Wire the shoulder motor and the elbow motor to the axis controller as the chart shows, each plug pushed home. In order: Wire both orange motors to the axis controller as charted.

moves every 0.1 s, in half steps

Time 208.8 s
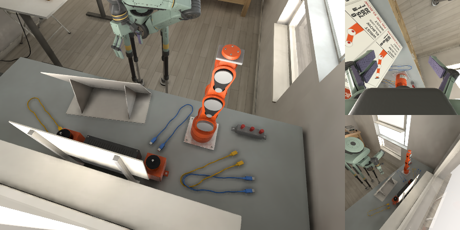C559 R452654426514598487564501577120e521624469

hold
R500496500
R500482500e500482500
R500466500e500464500
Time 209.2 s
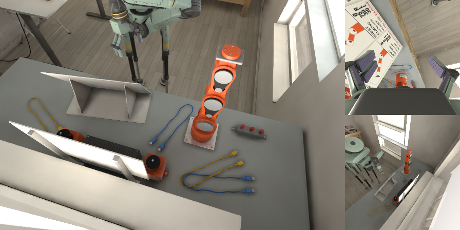C559 R452651426514598487564501577120e521623469

R500454500e500456500
R500448500e498454500
R500450500e498454500
R500456500e500456500
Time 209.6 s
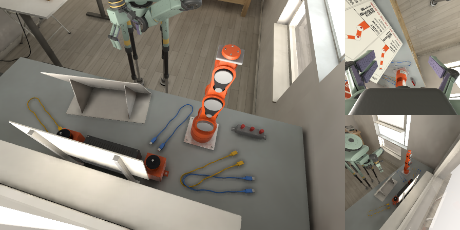C559 R452640426514598486564501577120e521612469

R500460500e500458500
R500466500e502460500
R500480500e504472500
hold
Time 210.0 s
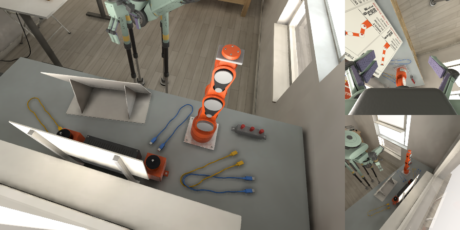C559 R452634426514598486564501577120e521604469

hold
hold
hold
hold
